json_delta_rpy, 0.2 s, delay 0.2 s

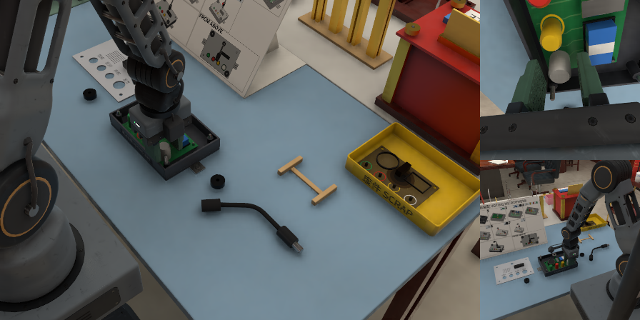R 366 110 45, 0 0 -100, 100 1 0, 38. Base. Camera 10 -482 787, 45 48 -75, 76 -65 4

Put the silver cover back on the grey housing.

{"arm": {"position": {"x": 4.7, "y": 12.8, "z": 18.9}}}
